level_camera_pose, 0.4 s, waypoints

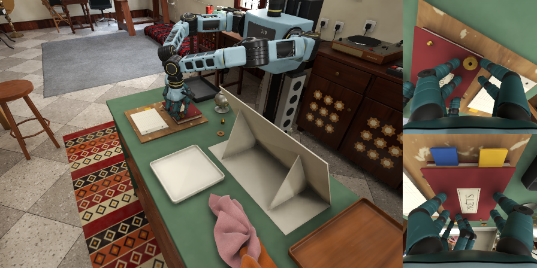R -110 564 971, 20 92 -35, 87 0 50, 80, tips 19 -48 131, 19 48 131, -19 48 131, -19 -48 131. L -104 570 871, 0 100 0, -57 0 -82, 33, tips 18 25 131, 19 -25 131, -19 -23 131, -19 23 131. Base. Camera 621, 0 62 78, 100 0 0
R472641493520592465587500550080t500500500i500500500m500500500r500500500 L474643468500600500443500418033t500500500i500500500m500500500r500500500 B500500500

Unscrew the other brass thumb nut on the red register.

R472643493521591465587500550078t500500501i500499501 L478642469500600500402500518034m500499500
